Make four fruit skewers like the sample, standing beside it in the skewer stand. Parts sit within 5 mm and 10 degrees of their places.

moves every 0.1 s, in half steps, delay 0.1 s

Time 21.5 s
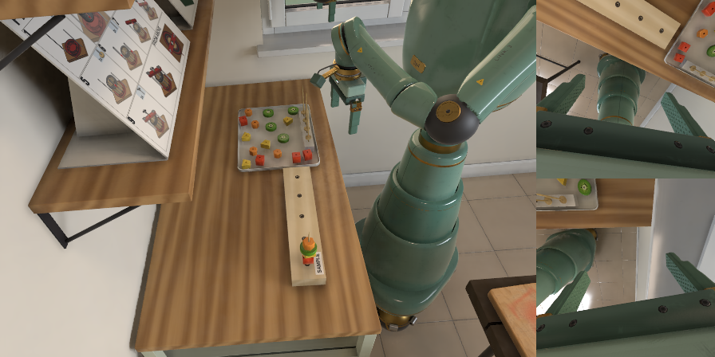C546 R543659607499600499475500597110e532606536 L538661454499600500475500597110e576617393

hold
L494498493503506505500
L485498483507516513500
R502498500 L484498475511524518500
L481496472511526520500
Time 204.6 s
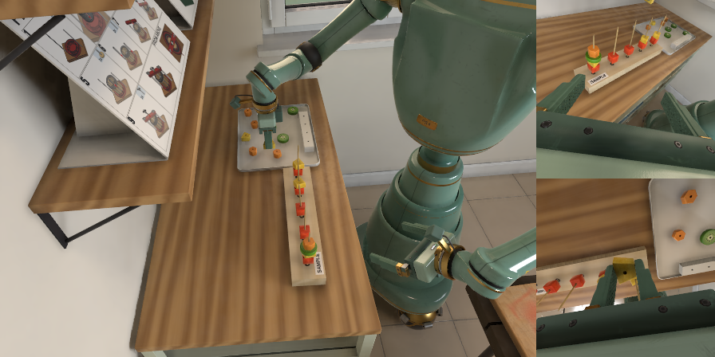C546 R488694469500600500490500600027e522658531 L556690378440545566574500568110e652660377

R521494450498452500497
R522496449500452500497e494496460
R522496447500452500497e491490463
R520496448498452500497
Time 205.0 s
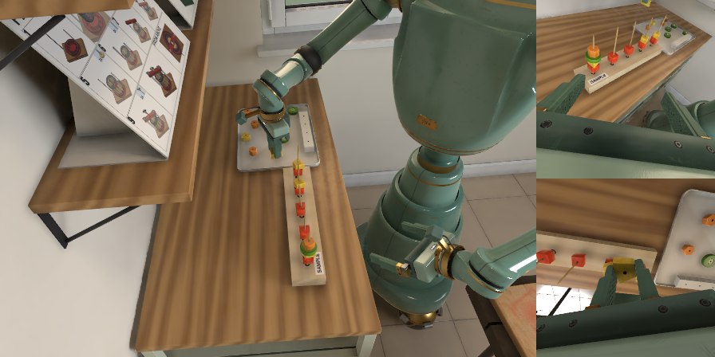C546 R493693458500600500455500589027e521657523 L556690378440545566574500568110e652660377

R521496450498452500497
R523496451500452500497
R523496451500452500497
R524496449500452500497
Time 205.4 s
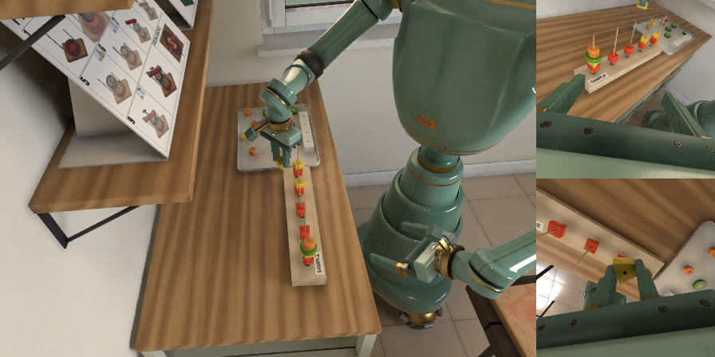C546 R498692447500600500426500567027e521656514 L556690378440545566574500568110e652660377

R524496449500452500497e516502449
R524496447498452500497
R522496447498452500497
R520494448500452500497
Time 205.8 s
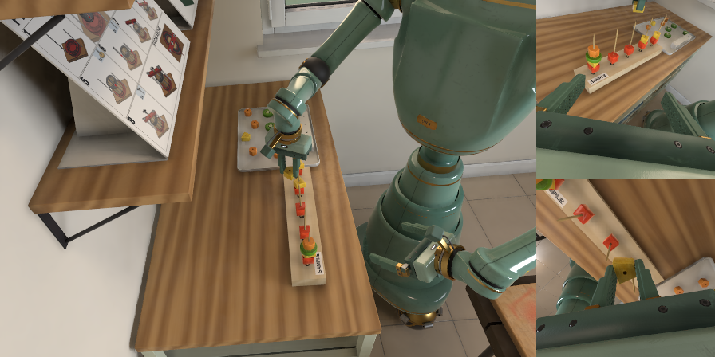C546 R503692435501600499407501536027e524656503 L556690378440545566574500568110e652660377

R521496450500452500497
R522496449498452500497
R522498449498452500497
R521498450498450500497
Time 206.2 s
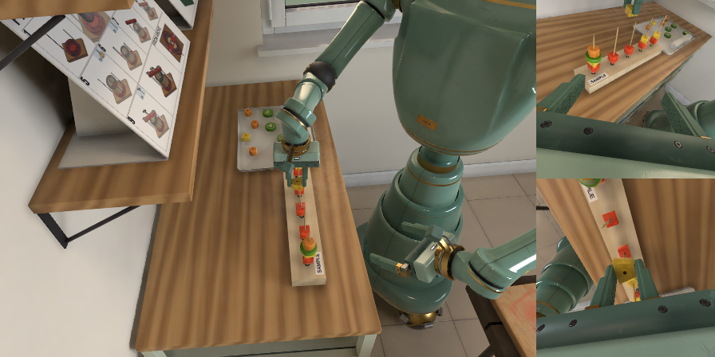C546 R507691424501600500400501501027e526653493 L556690378440545566574500568110e652660377

R520500448500450500497
R518500448500452502497
R518502454499458502497
R515502461498464500500
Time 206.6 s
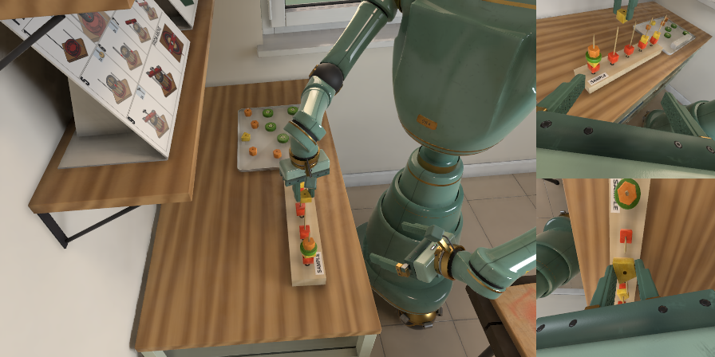C546 R511692413501600500406501465027e530649483 L556690378440545566574500568110e652660377

R509500477498478500500
hold
hold
R500498502
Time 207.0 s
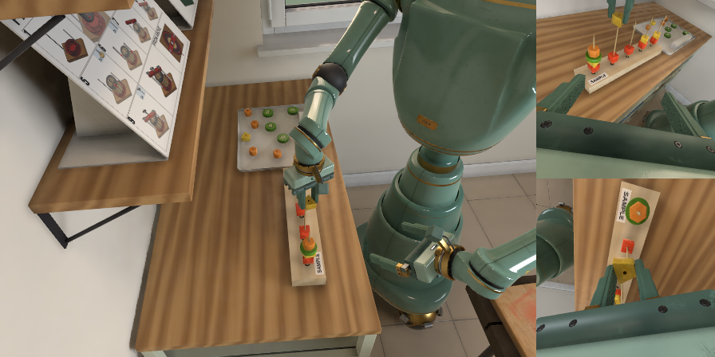C546 R513692409500600500412500453027e532647478 L556690378440545566574500568110e652660377

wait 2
R499500502
R496502507
R494502510
R494502510
